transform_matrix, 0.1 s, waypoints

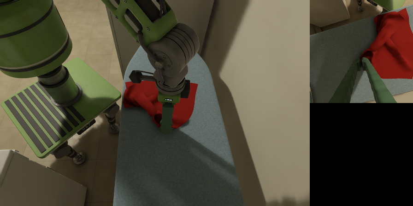R 157 -729 916, 0 0 -100, 80 60 0, 2. Camera -64 -894 1474, 39 38 -84, 69 -73 -1
matrix: -0.602 0.798 -0.003 0.157 0.798 0.602 0.000 -0.729 0.001 -0.002 -1.000 0.916; gripper: 0.002

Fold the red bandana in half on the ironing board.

matrix: -0.523 0.852 -0.002 0.177 0.852 0.523 -0.002 -0.716 0.000 -0.003 -1.000 0.960; gripper: 0.005
